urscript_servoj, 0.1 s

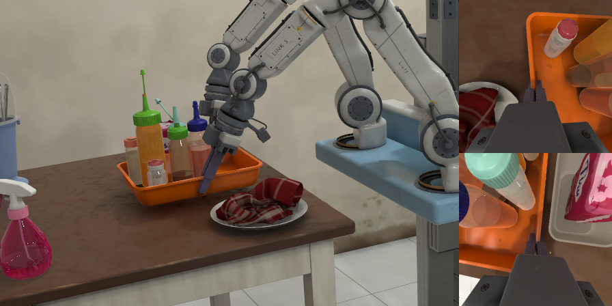R joints 22 9 126 28 36 -42, 648 -261 798, 30 18 -94, 0 -98 -18, 2. L joints -31 22 110 -15 21 45, 731 -55 799, 45 -16 -88, 0 -98 18, 2. Torso joints 490. Camera 1149 1455 1316, -29 -92 -28, -94 33 -8
servoj([0.3825, 0.1608, 2.1982, 0.4917, 0.6208, -0.7374]) # right
rq_move(247) # right
servoj([-0.5323, 0.3836, 1.9186, -0.2583, 0.3636, 0.7937]) # left
rq_move(247) # left
set_torso([0.490])

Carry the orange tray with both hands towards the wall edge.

servoj([0.3681, 0.1473, 2.1814, 0.4698, 0.6269, -0.7027]) # right
rq_move(255) # right
servoj([-0.5227, 0.3760, 1.8996, -0.2488, 0.3858, 0.7706]) # left
rq_move(255) # left
